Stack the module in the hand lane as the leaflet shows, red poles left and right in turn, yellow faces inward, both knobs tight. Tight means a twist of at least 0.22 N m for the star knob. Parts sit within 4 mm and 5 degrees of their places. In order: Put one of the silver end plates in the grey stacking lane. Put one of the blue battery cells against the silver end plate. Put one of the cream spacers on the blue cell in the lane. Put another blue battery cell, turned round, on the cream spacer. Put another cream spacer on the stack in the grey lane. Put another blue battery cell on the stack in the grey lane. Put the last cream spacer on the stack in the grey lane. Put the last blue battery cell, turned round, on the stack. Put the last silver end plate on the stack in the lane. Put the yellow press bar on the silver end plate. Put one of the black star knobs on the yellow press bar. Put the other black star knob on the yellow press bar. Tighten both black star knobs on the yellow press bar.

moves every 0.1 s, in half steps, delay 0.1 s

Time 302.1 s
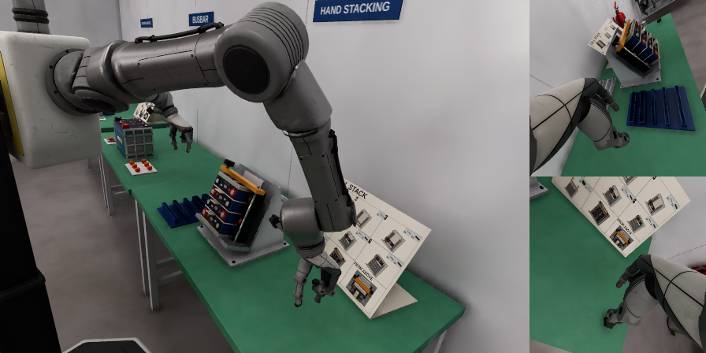C522 R536632392483596480584525549030t513519634i517583635m507547580r489543571e499498364 L416605585500600500408500539031t513482634i517416635m506453580r489456572e309548580

R506562407519492485500
R503562419522494483500
R500552439522496483500
R496536465518498484500
R495520487513500487500
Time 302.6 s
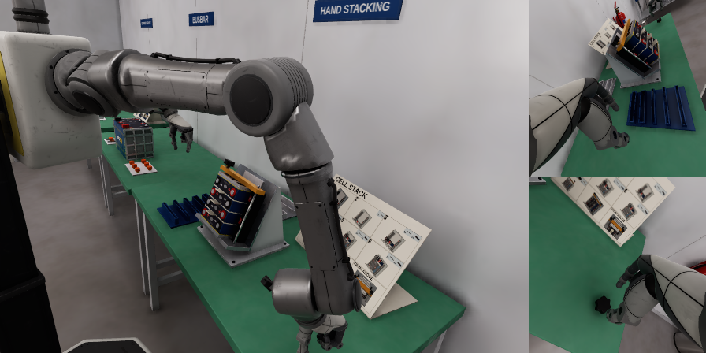C522 R538647373496600496582506557030t513519634i517583635m507547580r489543571e502512365 L416605585500600500408500539031t513482634i517416635m506453580r489456572e309548580

hold
hold
R498498501
hold
R498512501i500501500
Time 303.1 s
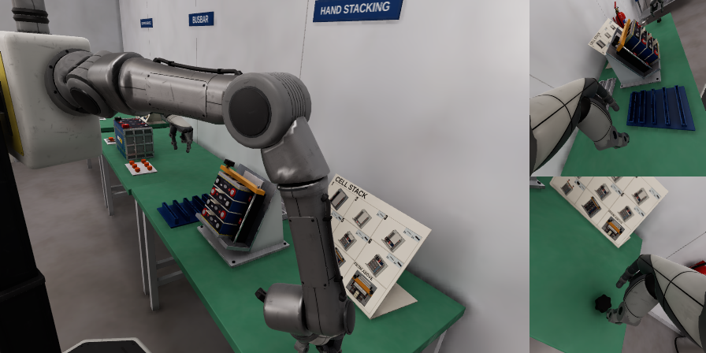C522 R538649372500600500582500557030t513519634i517583635m507547580r489543571e502517365 L416605585500600500408500539031t513482634i517416635m506453580r489456572e309548580

R497536502500498500500
R495550504
R497548502
R498540501
R497534500
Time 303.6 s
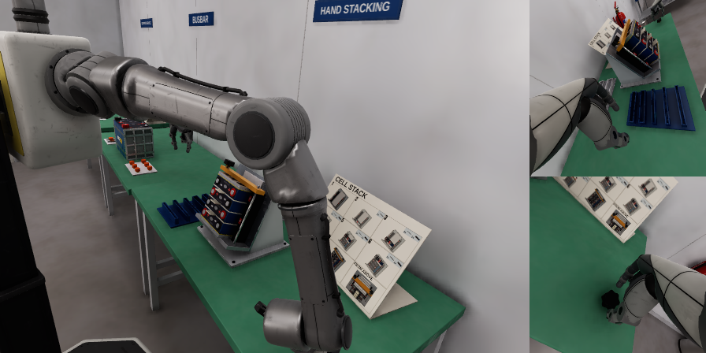C522 R538659372500600500582500558031t513519634i517584635m507547580r489543571e503525367 L416605585500600500408500539031t513482634i517416635m506453580r489456572e309548580

R494522499
R497508500
hold
hold
R497498500
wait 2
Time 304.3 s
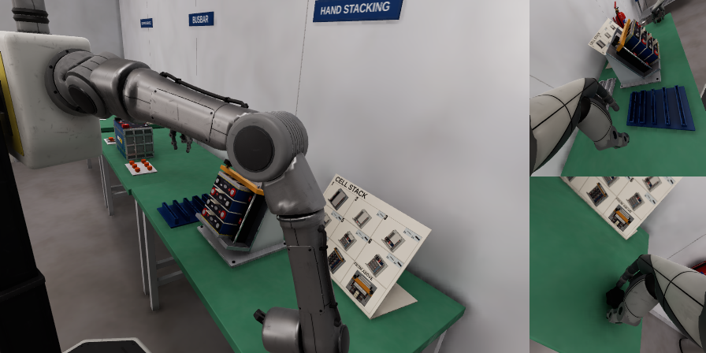C522 R538663372500600500582500557031t513519634i517584635m507547580r489543571e503531368 L416605585500600500408500539031t513482634i517416635m506453580r489456572e309548580

R496496501
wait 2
R497498500
hold
Rt500502500i499499500 Lt500499500
Rt501505500i500496500 Li500501500
Ri500495500
Rt501504500i500495500
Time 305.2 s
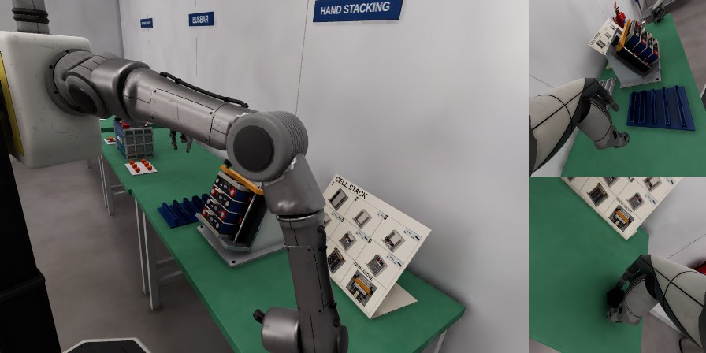C522 R538663373500600500582500557027t514521634i516581635m507547580r489543571e503531368 L416605585500600500408500539031t513481634i517417635m506453580r489456572e309548580

Rt501503500i500495500
Rt501503500i500496500
Rt501503500i500495500
Rt500499500i500499500
Rt500506499i500494499m500500499r500500499
Rt501512497i502488497m500500497r500500497
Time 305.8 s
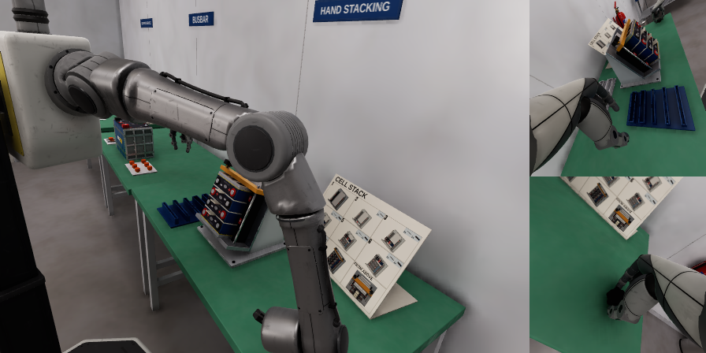C522 R538663373500600500582500557021t514525634i516576636m507547580r489543571e503531368 L416605585500600500408500539030t513481634i517417635m506453580r489456572e309548580

R497494500t501518496i502483496m500500496 L500498497
R497480500t501516496r500500497 L516494485498500501500
R497462502500498500500t501516496i502483496m500500497r500500497 L534490469497502505500
R498444514501496502500t501517496m500500497r500500497 L556484451495502507500
R499432531502492503500t501516496m500500497r500500497 L574482439493502508500
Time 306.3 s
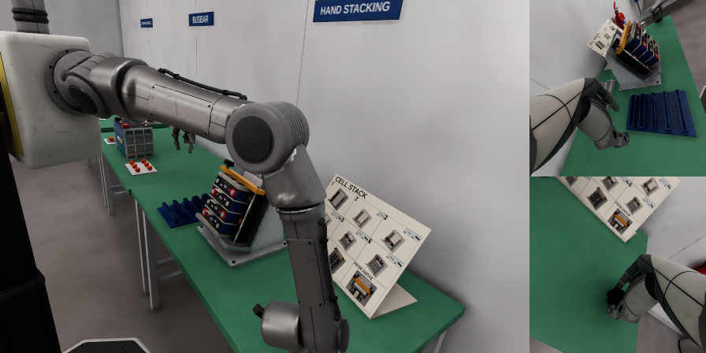C522 R537656374500600500581500558018t515526634i517575635m507547575r489544566e503524367 L423603579497600497408498540030t513481634i517417635m506453580r489456572e316549581

R495424555504492505500t501516496m500500497r500501497 L583480430493502511500
R492420575502492506500t501517496m500500497r500501497 L586478428493502511500
R491420589502492506500t501517496m500500497r500501497 L586476425493500511500
R487422594501492504500t501517496m500500497 L588476424491500512500
R484428596501492504500t501517496m500501497r500501498 L585478423491502512500
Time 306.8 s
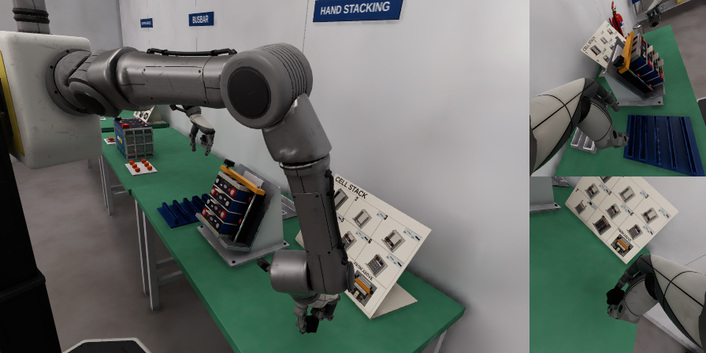C522 R536637392496600501577502564018t515526634i517575635m507547570r489545562e500505363 L445598561486599490409491541030t513481634i517417635m506453580r489456572e342550580

R484432599501492504500t501517496 L585480423493502511500
R482434603501492507500t501516496m500501499r500502499 L585484423493502511500e616484470
R479436603501494507500t501516496 L586486422491502512500
R479438603499494506500t501517496 L582492423490502513500
R473442605498492507500t501517496 L573500425490500513500
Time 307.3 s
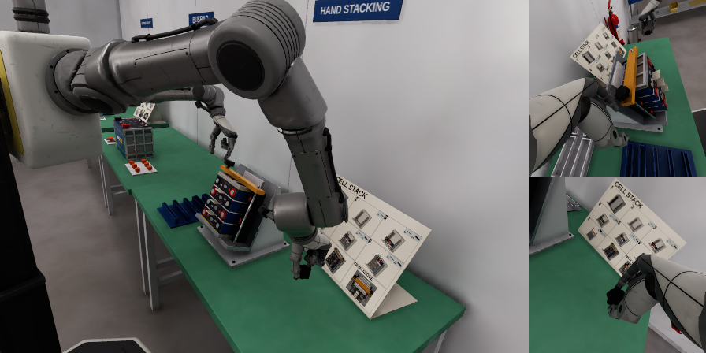C522 R533622414492600500573506568019t515526634i517575635m507548568r489547560e497497362 L465595543475596484411484544030t513481634i517417635m506453580r489456572e366547575

R471442606498492507500t501517496 L552510437489500511500
R470444605498492507500t501516496 L532516437487504510500i499482503
R470444597498494507500t501516496 L513512439489504506500i499473505
R472446591497494510500t501516496 L503506442i498467506
R471446589497492510500t501517496 Li499467503
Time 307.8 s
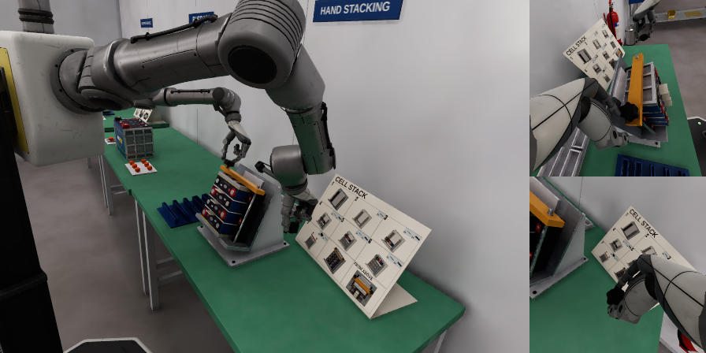C522 R526607444486599495568513572019t515526634i517575635m507548568r489547560e499495366 L476598532466591475413480545031t513481634i516415636m507453580r489456572e384547564

R467446597496492508500t501517496 Li500495500
R465448614495492509500t501516496e540508568 Li500506500
R465450621490492510500t501516496 Li500511500
R465454614491490512500t501516496
R459458600491490512500t502517496 Li500503500
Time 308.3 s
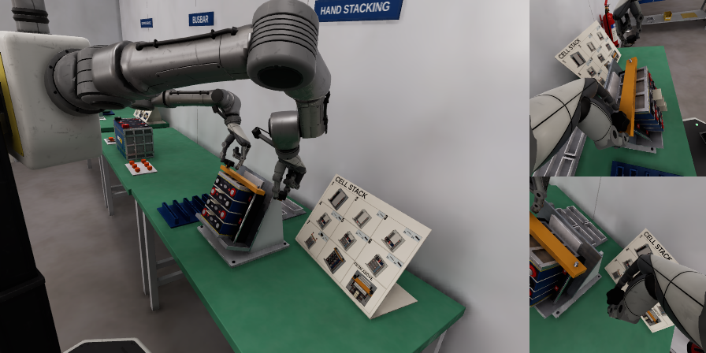C522 R519595468478597489562522575019t515526634i517575635m507548568r489547560e506496377 L475598531466591476413480545031t513481634i516415636m506453580r489456572e383548564

R455464591490492513500t502517496
R453474585490492513500t502516496 Li500501500
R456498567490492513500t502516496
R465516543491494512500t502516496e516516563
R479516519
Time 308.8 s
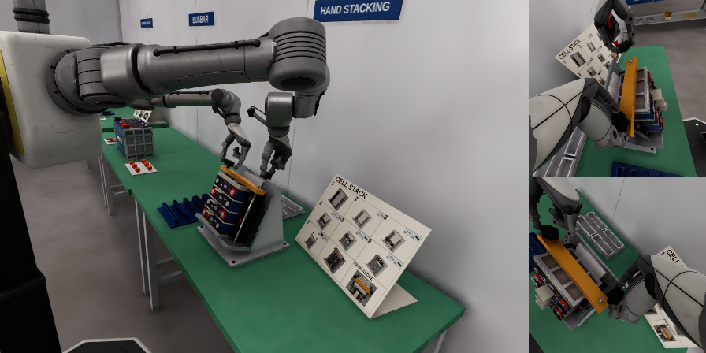C522 R508590488468592479553536577019t515526634i517575635m507548568r489547560e513499398 L475598531466591476413480545030t513481634i516417635m506453580r489456572e383547564

R491504505500500503500
R495498497
hold
hold
hold
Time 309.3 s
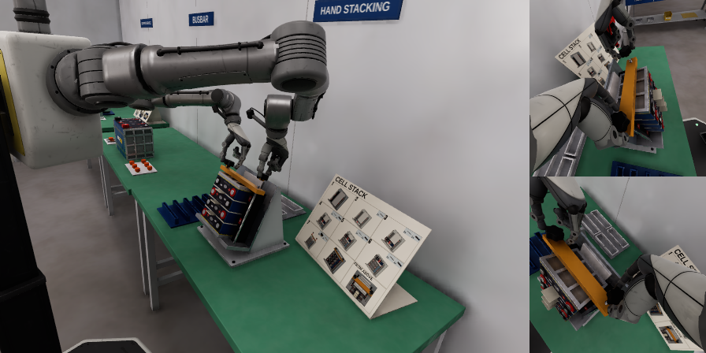C522 R506592490466591478552538577019t515526634i517575635m507548568r489547560e514500402 L475598531466591476413480545030t513481634i516417635m506453580r489456572e383548564

L495500504
R498498501 L497498502
hold
L497498500
hold
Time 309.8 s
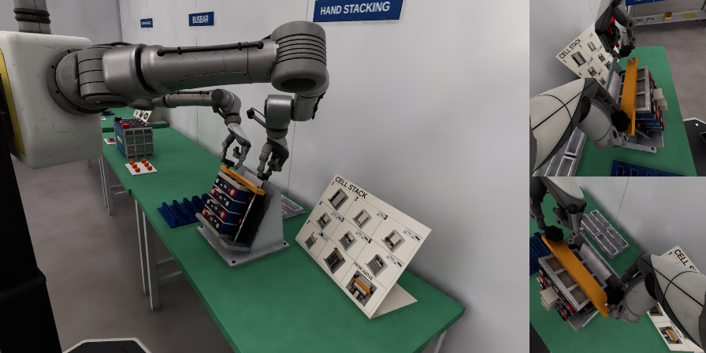C522 R507592490466591478552538577019t515526634i517575635m507548568r489547560e514500402 L475598531466591476413480545030t513481634i516417635m506453580r489456572e383547564

hold
R490504497497498500500
R488512494
R488516494
R489516493
R489514493
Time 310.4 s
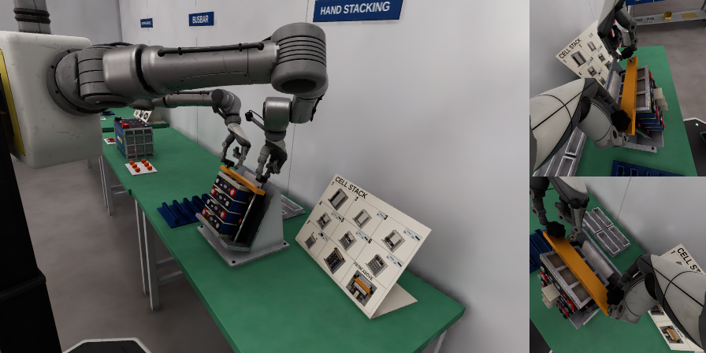C522 R505594489466591476551539577019t515526634i517575635m507548568r489547560e514501403 L475598532466591476413480545030t513481634i516417635m506453580r489456572e383548564

R491514495499504498500
R493508498489528493500
R494502499479556486500
R496498501471576479500
R496498501467586477500e503486594
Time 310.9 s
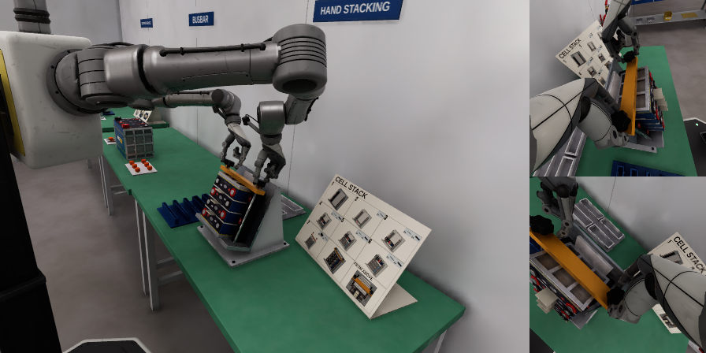C522 R504598488466591477571541557019t515527634i517575635m507548568r489547560e515499411 L475598531466591476413480545030t513481634i516417635m506453580r489456572e383548564

R496498501466590476500
R497498500463590476500
R497498500464586477500
R497498500468578479500
R497498500475558484500
